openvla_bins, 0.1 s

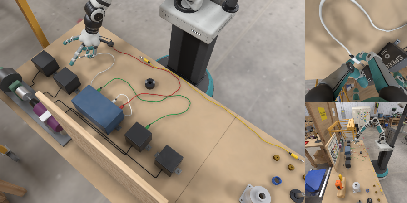R -325 -238 1200, -32 58 75, -86 14 -48, 158, tips 0 28 99, 12 -4 145, 69 96 129, -69 95 130, -12 -3 145. Base. Camera 1008, 1 -48 -88

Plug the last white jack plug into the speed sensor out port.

126 135 125 128 120 116 255 128 128 128 128 128 128 128 128 128 128 128 128 128 128 128 128 128 128
